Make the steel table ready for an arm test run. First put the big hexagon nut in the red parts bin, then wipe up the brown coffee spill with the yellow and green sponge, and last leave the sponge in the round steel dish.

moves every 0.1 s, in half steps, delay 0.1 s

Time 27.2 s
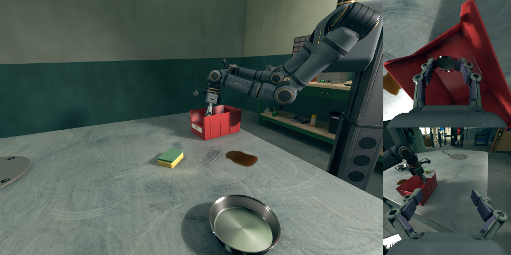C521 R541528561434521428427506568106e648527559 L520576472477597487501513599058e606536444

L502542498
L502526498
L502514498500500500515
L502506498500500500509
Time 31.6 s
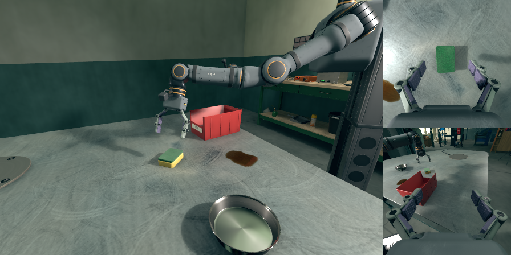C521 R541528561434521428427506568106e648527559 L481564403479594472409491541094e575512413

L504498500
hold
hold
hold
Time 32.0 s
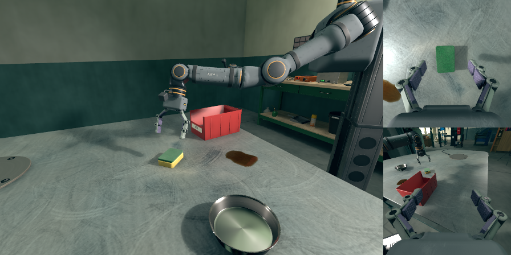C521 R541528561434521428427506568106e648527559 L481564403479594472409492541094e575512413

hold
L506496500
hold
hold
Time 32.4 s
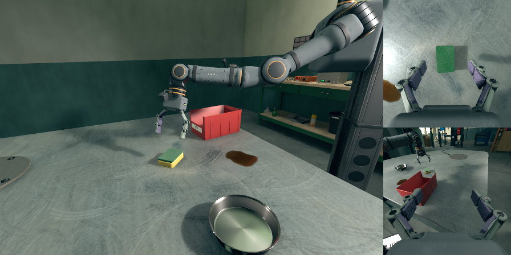C521 R541528561434521428427506568106e648527559 L481564404478594472409491541094e575512413

hold
L504498500
R502508500e494506500 L504508500e498504504
R502524500e494522500 L504524500e498522504
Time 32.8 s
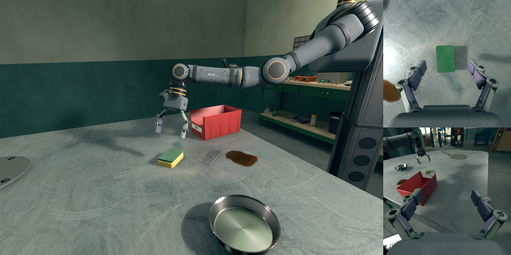C521 R541528561434521428427506568106e648527559 L481564404479594472409491541094e575512413

R502544500e494540500 L504542500e498540504
R502554500e494550500 L504554500e498550504
R502556500e496554500 L502556500e498552504
R504546500e496548500 L504546500e498546504
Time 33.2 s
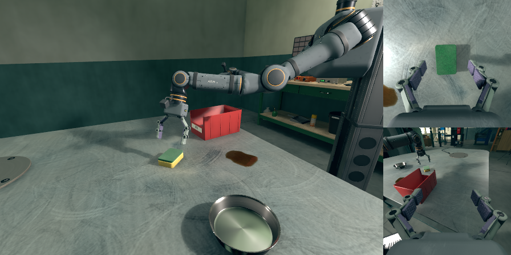C521 R541536561434521428427506568106e647533559 L481572404478594472409491541094e575518413

R504528498e496530500 L504528500e498530504
hold
hold
L504498498
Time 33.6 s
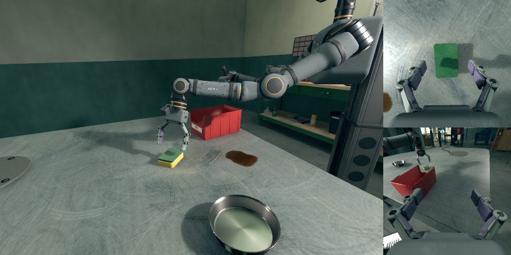C521 R541541561434521428427506568106e648540559 L481577404478593472409491541094e575525413

hold
hold
hold
L502510498500500502497
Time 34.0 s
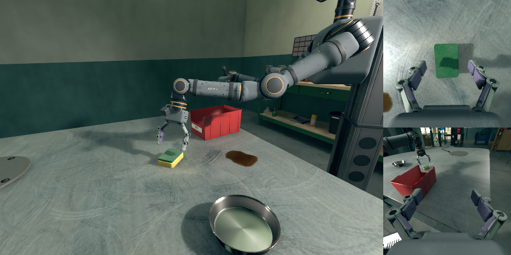C521 R541541561434521428427506568106e648540559 L481577404479594472409492541094e575524413

L502524498500500502494
L502538496
L500540498500502500494
L500534498
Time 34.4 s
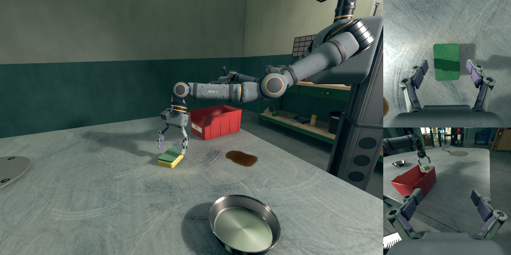C521 R541541561434521428427506568106e648540559 L481581403478593472409491541086e575524413

L502524500
L504514500
L506504500
hold
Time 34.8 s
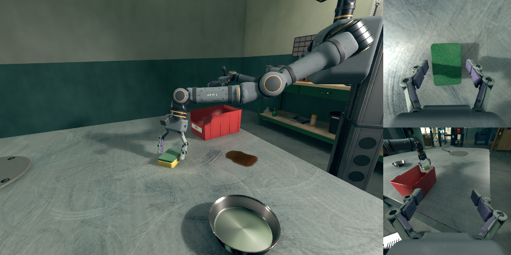C521 R541541561434521428427506568106e648540559 L480586403478593472410491542086e574523414

L506496500500500500460
L504496498500500500460
L504496498500500500460
L504498498500500500463
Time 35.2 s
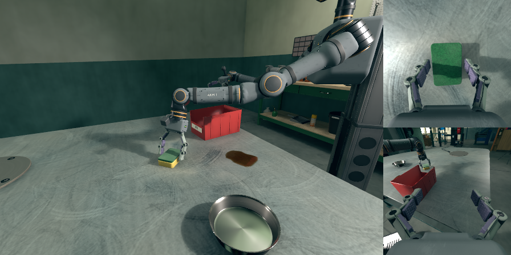C521 R541541561434521428427506568106e648540559 L480586403478593472410491542073e574523414

hold
hold
hold
hold
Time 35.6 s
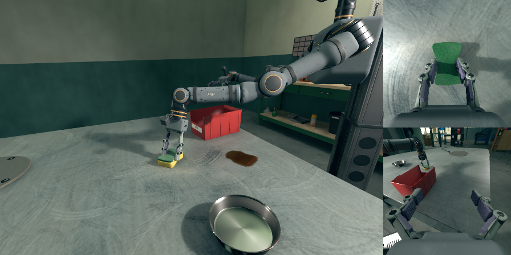C521 R542541561434521428427506568106e648540559 L481585403478593472410491542044e574523414

hold
hold
L504500500
R502492500e494490500 L504494500e498490502
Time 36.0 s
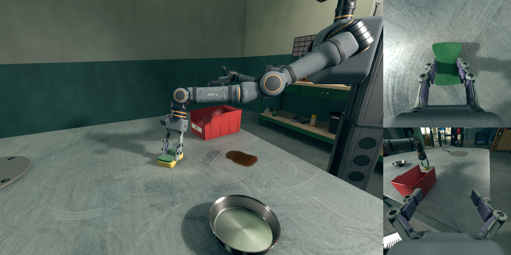C521 R542541561434521428427506568106e647540559 L480585403478593472410491542044e574523414

R502480500e494478500 L504482500e498478502
R502462500e494462500 L504466500e498462502
R502446498e496450500 L506448498e498450502
R504434498e494442502 L506432498e498444500
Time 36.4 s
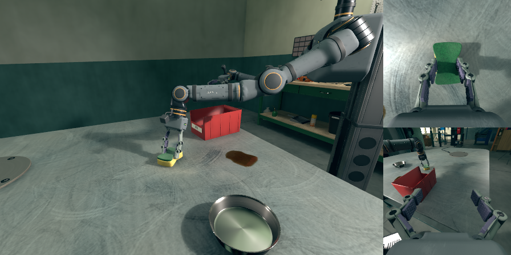C521 R541537561434521428427506568106e647537559 L480583403478593472410492542043e574521414

R504436498e494442500 L506432498e498442500
R504440500e494442500 L506438498e498442502
R502444500e494444500 L506444500e496440504
R502448500e494444500 L504448500e496440504
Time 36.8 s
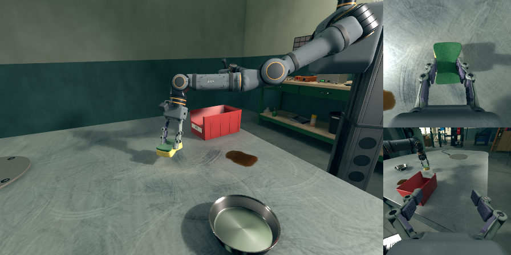C521 R541527561434521428427506568106e647529559 L481572403478593472410491542043e574513414

R504448500e494444500 L504446500e496442504
R504446500e494444500 L504444500e496442504
R504448498e494446500 L506446500e496442504
R504446498e494444500 L506444498e496442504
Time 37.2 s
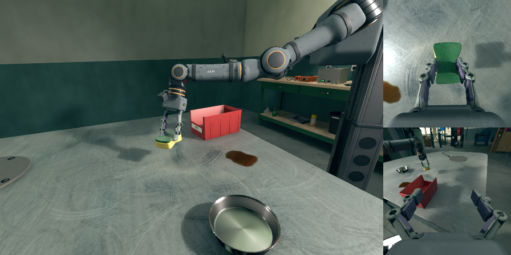C521 R541519561434521428427506568106e647520559 L480563403478593472410491542043e574504414

R502448498e494444498 L506448498e496440504
R502446500e494442500 L504446498e496440504
R502446500e494444500 L504448500e496440504
R504448500e494446500 L504448500e496442504
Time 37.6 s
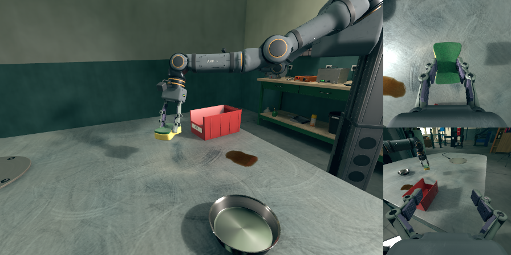C521 R541510561434521428427506568106e647511559 L480555403478593472410491542043e575496414

R504456500e494448498 L506454500e496442506
R504470500e494456498 L506466500e496448506
hold
hold
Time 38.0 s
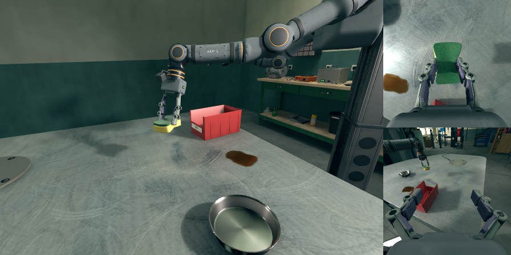C521 R541504561434521428427506568106e647503559 L480549403478593472410492542043e574487414

R502496498
hold
hold
hold
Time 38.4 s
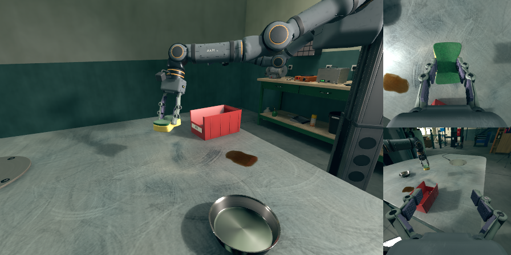C521 R541503561434521428427506568106e647502559 L480548403478593472410492542043e574486414

L524504496502502500500
L544512495504506500500
L571524491504512500500
L591528489504516500500
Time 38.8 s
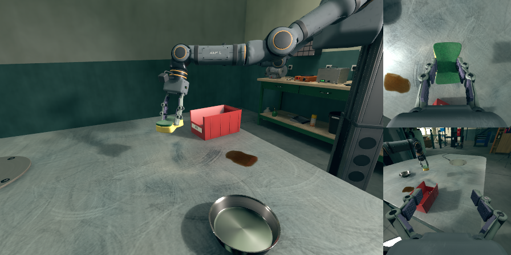C521 R541503561434521428427506568106e648502559 L484550403478594473410491543043e577490412

L609536488504518500500
L619540487506520500500
L625544489506522498500
L627546489504522498500
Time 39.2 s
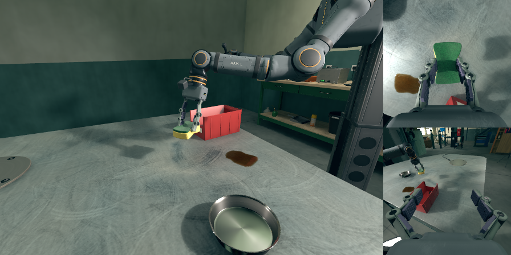C521 R541503561434521428427506568106e647502559 L501556401474594478415489552043e593506399

L629546489504522498500
L629546489504522498500
L629544489502522498500
L627544487500522498500
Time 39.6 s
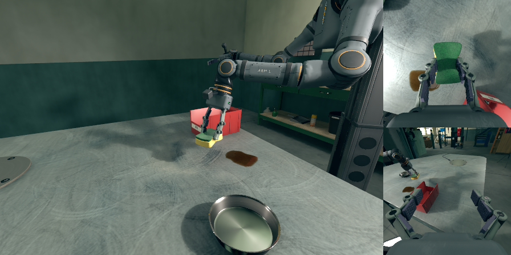C521 R541503561434521428427506568106e647502559 L521563399471594483423488562043e612510382

L627546487500522500500
L627546487498520500500
L625548489496520500500
L619548491496520498500
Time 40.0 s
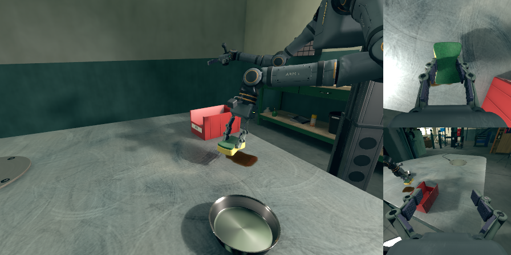C521 R541503561434521428427506568106e647502559 L542571397469594486431488571043e627504366

L607548490496518498500
L593548491496514498500
L573548493496510500500
L554548496498508500500
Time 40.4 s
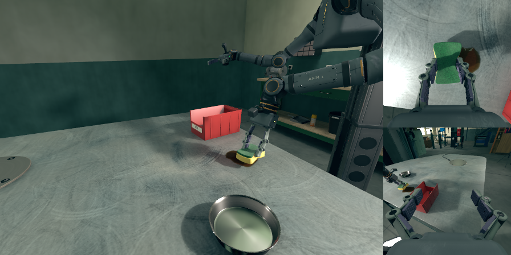C521 R541503561434521428427506568106e647502559 L558579396468594486438490578043e638498359

L536540497498506500500
L526532498
L514520499
hold
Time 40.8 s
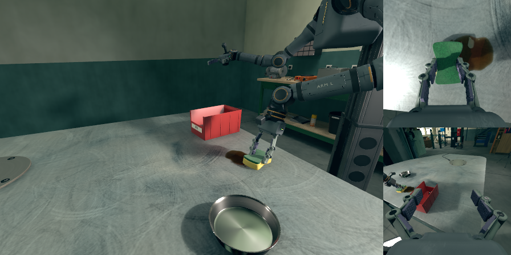C521 R541503561434521428427506568106e647502559 L564586396467593486441491580044e645500362

L506508496500500498500
hold
hold
hold
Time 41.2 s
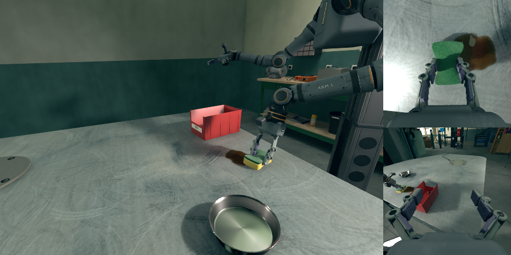C521 R541503561434521428427506568106e647502559 L564586396467593486441491580044e646501363

L495504510
L484506523
L471506542
L460506555
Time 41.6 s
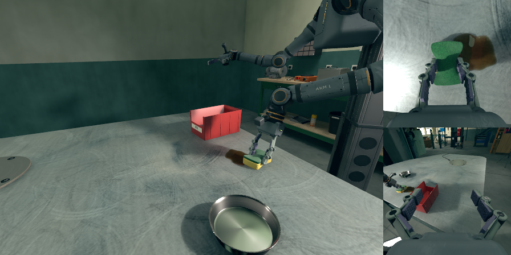C521 R542503561434521428427506568106e647502559 L563587397467593486441491580044e646503364

L453506565
L449504570
L447504572
L447504572
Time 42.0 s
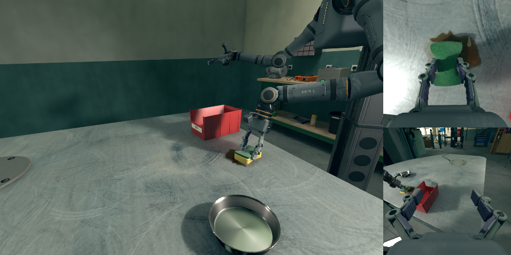C521 R542503561434521428427506568106e647502559 L556587407467593485441492580044e645514377

L447504572
L447504568
L438502550
L436502525
